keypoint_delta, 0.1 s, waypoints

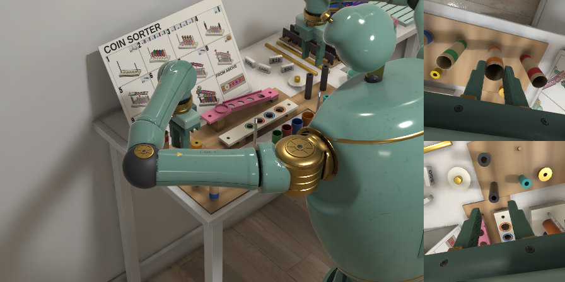R 276 1100 1669, 0 100 0, 64 0 -77, 40. L -85 1153 1353, 0 100 0, -65 0 76, 26. Base. Camera 1241, 0 64 76, 100 0 0

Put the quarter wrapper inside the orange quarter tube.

R500500500499500500500500501 L500474499502501498497501506 B500500500
